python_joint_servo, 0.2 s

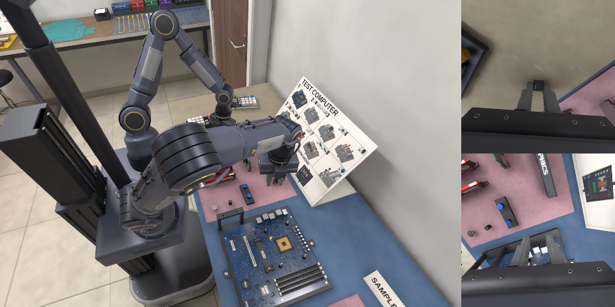R joints 8 26 20 98 -31 65 -49, 463 -198 132, 0 0 -100, 97 -25 0, 29. L joints 1 33 6 115 -22 45 59, 378 161 15, -16 -11 -98, 58 -81 0, 17. Torso joints 505. Base. Camera 206 -588 770, 18 64 -74, 95 -30 -2
right.servo_j([0.131, 0.450, 0.351, 1.707, -0.547, 1.141, -0.857])
right.gripper.move(0.029)
left.servo_j([0.011, 0.574, 0.101, 1.999, -0.391, 0.790, 1.033])
left.gripper.move(0.017)
torso.move(0.505)
base.move(0.000, 0.000, 0.000)

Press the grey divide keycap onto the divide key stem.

left.gripper.move(0.016)
